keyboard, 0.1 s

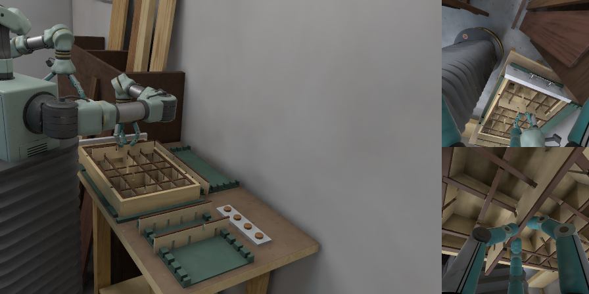R -334 602 1475, 9 99 -13, 55 -16 -82, 21, tips 0 -3 144, 22 14 147, -22 14 147. L -616 451 1578, 1 100 0, 0 0 100, 142, tips 0 109 127, 95 -55 129, -95 -55 129. Base. Camera 715, 4 37 93, 99 -11 0

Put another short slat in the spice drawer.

R> f2 x2
